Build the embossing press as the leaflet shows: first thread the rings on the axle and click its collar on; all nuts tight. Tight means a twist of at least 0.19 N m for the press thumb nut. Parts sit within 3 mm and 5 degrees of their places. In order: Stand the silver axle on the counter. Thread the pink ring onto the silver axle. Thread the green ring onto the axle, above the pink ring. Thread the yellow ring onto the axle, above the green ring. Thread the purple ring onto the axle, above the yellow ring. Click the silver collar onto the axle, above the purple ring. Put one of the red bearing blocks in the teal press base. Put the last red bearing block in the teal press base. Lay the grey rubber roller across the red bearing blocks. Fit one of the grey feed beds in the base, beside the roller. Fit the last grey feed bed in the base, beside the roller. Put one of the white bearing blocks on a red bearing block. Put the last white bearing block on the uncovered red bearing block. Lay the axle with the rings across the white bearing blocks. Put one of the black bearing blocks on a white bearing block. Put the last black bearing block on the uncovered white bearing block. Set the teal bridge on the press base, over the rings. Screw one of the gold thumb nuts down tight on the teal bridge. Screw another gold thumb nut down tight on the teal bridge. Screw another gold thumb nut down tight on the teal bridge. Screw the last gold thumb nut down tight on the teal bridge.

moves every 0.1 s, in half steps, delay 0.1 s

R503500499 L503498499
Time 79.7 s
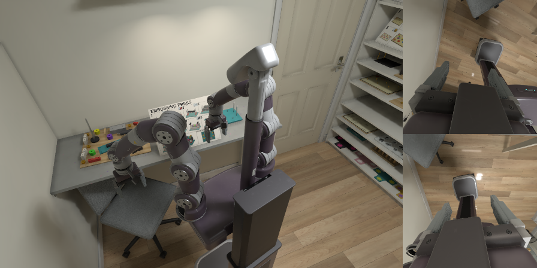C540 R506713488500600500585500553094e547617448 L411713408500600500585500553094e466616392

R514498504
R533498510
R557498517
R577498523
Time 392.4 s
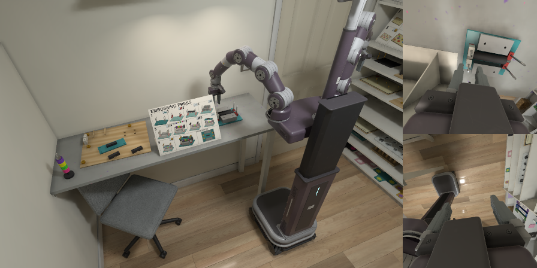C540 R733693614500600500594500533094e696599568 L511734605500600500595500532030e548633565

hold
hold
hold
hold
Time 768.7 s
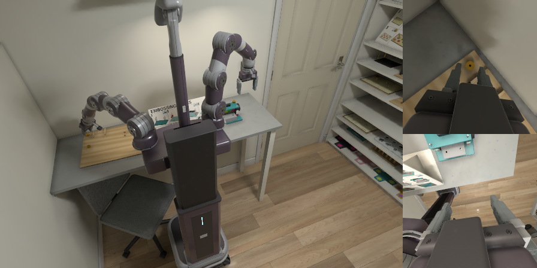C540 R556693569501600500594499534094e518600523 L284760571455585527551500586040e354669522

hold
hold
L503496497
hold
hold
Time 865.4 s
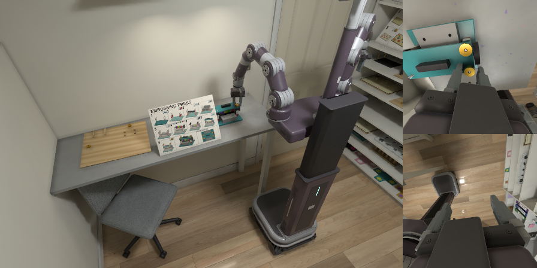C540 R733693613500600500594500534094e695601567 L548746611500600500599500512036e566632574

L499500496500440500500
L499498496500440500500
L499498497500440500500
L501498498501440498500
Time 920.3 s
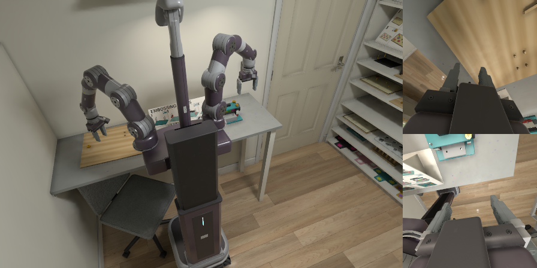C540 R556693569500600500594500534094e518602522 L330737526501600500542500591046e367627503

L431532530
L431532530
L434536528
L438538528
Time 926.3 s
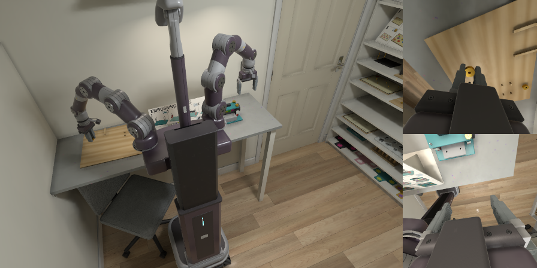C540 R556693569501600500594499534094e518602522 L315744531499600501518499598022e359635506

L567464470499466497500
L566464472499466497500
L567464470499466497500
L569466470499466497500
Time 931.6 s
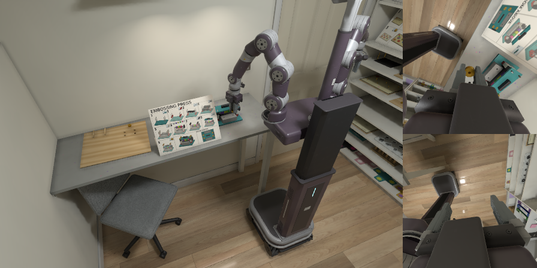C540 R729693612500600500594500534094e689602565 L537718554500600500436500577022e568604531

B499487500
hold
hold
hold
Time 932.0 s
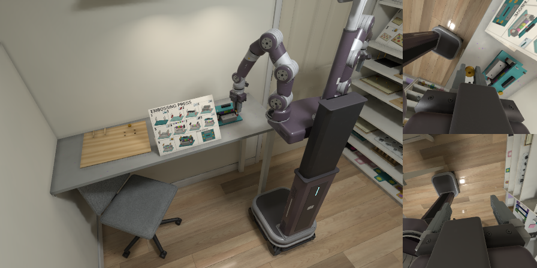C540 R732693613500600500594500534094e693602566 L541718555500600500436500577022e572604532

hold
hold
hold
L498500514500492500500
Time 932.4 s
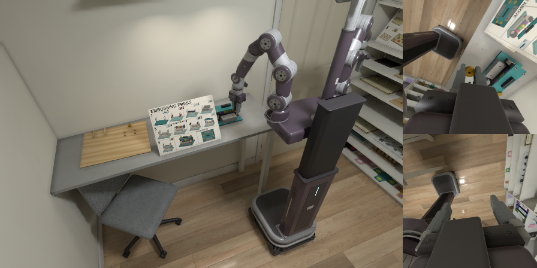C540 R731693613501600500594499534094e693602566 L540718555500600500436500577022e572604532

L490504530500484500500
L484508548500478500500
L481510557502472501500
L481512563502468501500
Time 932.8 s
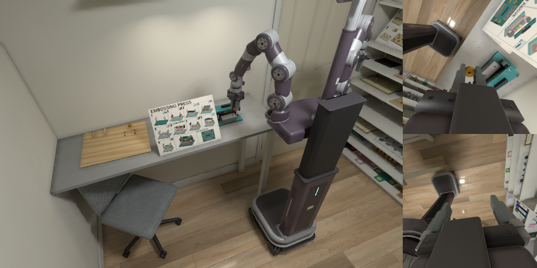C540 R731693613500600500594499534094e693602566 L537720565500600499424500566022e568606538

L481512563502468501500
L483510564502470501500
L483510564502470501500
L481510563502468501500
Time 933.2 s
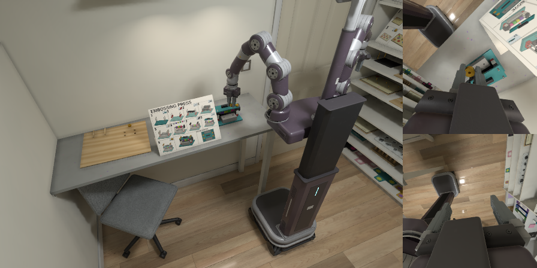C540 R731693613500600500594500534094e693602566 L533723579500600499411500546022e563611548

L479510563502468501500
L479510563504468501500
L480510561504470501500
L475512557502470501500
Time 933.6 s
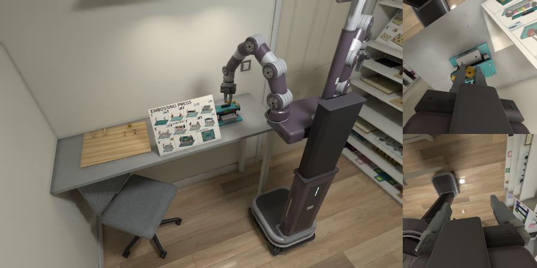C540 R731693613500600500594499534094e693602566 L529725593500600500403500523022e559617556

L468516553502468501500
L456520551502468501500
L446526548502470501500
L438528541502472501500
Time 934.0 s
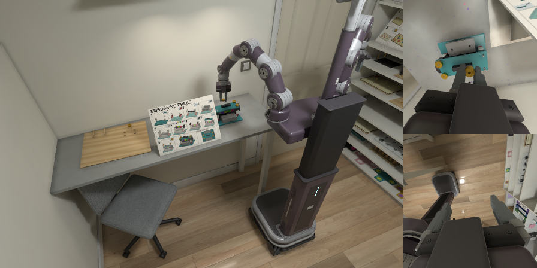C540 R731693613500600500594500534094e693602566 L520730605500600499400500500022e552627565

L437528532502474501500
L451520522502480501500
L469514511501486503500
L486512504
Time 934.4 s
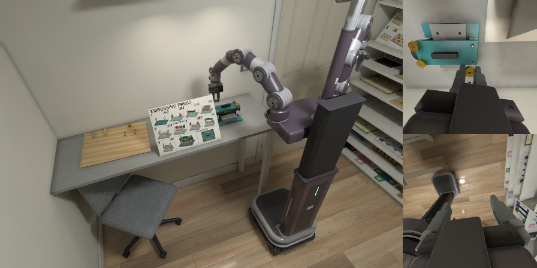C540 R731693613501600500594499534094e693602566 L509735611500600500401500484022e546636569

L498516499
L501516498
L501514498
L501510498
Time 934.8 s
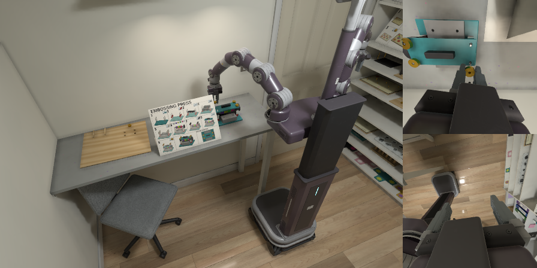C540 R731693613500600500594500534094e693602566 L509739611500600500401500483022e545639570

L501508498
L501506498
hold
L501500498
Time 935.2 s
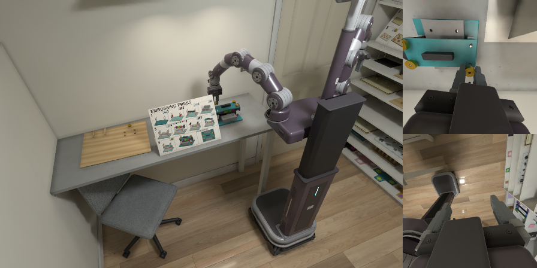C540 R731693613501600500594499534094e693602566 L509741611500600500401500483022e545640570

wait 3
L499498497
L497500495
hold
L501502496
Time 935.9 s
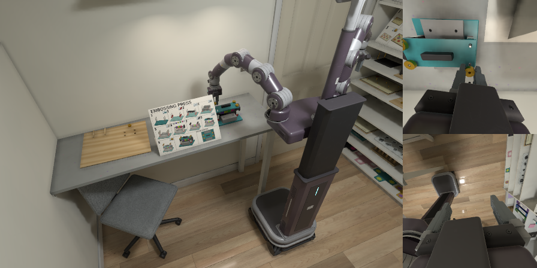C540 R731693613501600500594500534094e693602566 L508741611500600500401500483022e544640570

L501502498
hold
L501500498
L501502498
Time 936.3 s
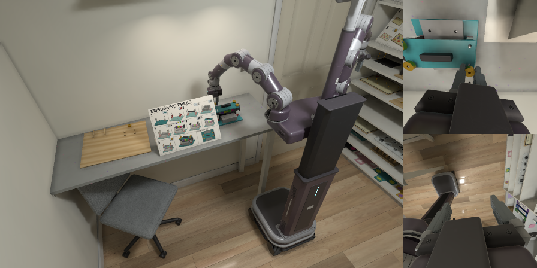C540 R731693613501600500594499534094e693602566 L508742611500600500401500483022e544641570

hold
L501500498
L501502498
L501502496
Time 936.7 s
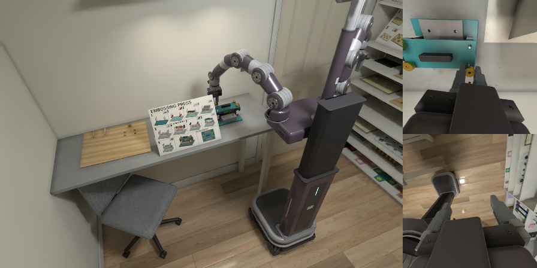C540 R731693613501600500594499534094e693602566 L508742611500600500401500483022e544641570

L501502498
hold
L501498498
hold
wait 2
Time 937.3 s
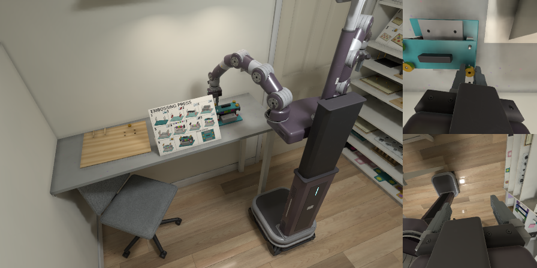C540 R731693613500600500594500534094e693602566 L508743610500600500401500483022e544641570

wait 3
L501500498
hold
L501502498
hold
L501502498
hold
L499500497
L499500497
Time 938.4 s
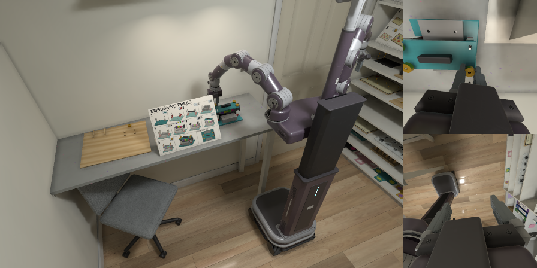C540 R731693613501600500594500534094e693602566 L509744610500600500401500484022e544642571

L501502498
hold
L499502497
L499502497
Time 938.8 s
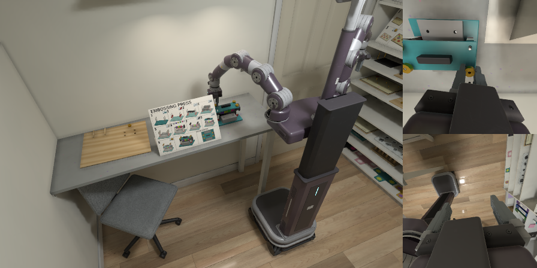C540 R731693613501600500594500534094e693602566 L509745610500600500401500484022e544642571

L500502500
L500504500
L499504497
L499502497
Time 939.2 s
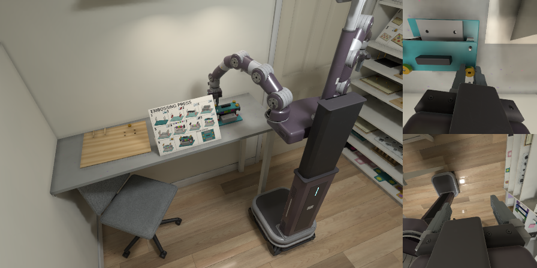C540 R731693613500600500594500534094e693602566 L509745610500600500401500484022e543643571

L498502499
hold
L498504499
hold
L499504497
L501504498
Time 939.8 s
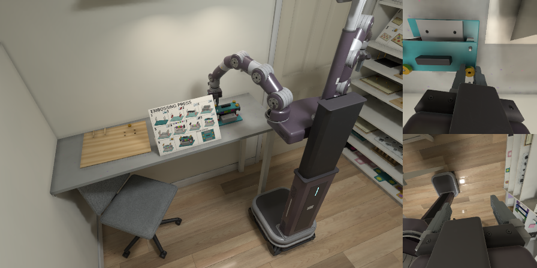C540 R731693613500600500594500534094e693602566 L509745610500600500401500483022e543643571

hold
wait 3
L501502498
L501502496
hold
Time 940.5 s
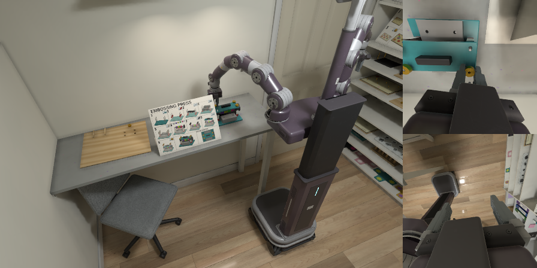C540 R731693613500600500594500534094e693602566 L509745610500600500401500483022e544643571

L499504497
hold
L498502499
hold
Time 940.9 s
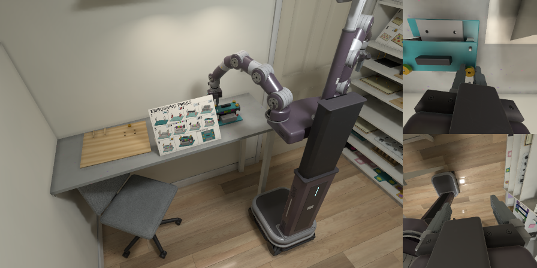C540 R731693613500600500594500534094e693602566 L509745610500600500401500483022e543643571

L500504500
L499504502
L501502503
L502502501
L504504499
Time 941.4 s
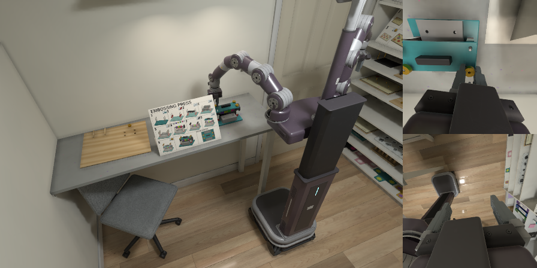C540 R731693613501600500594499534094e693602566 L509745610500600500401500483022e544643571

hold
hold
L503502497
L504502495
hold
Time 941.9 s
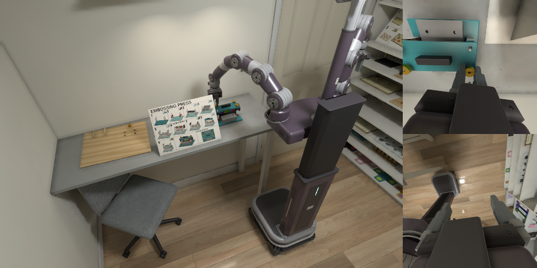C540 R731693613501600500594499534094e693602566 L509745610499600500401499483022e544643571

L504504495
L500504494
hold
L500502494
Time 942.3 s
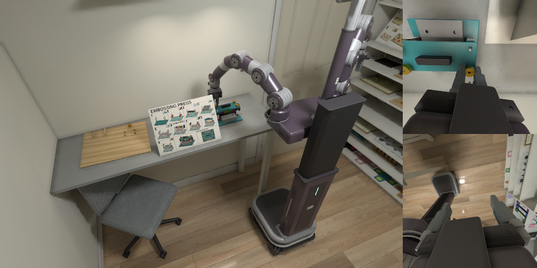C540 R731693613500600500594500534094e693602566 L509745610499600500401499484022e544643571

L498502493
L496504494
L495504496
hold
L494504498
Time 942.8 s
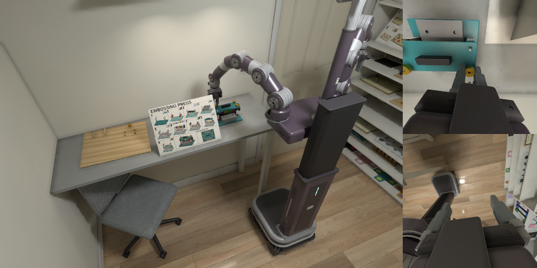C540 R732693613500600500594500534094e693602566 L509745610500600500401500484022e543643571

L494504500
L496504501
L498502499
L500504500
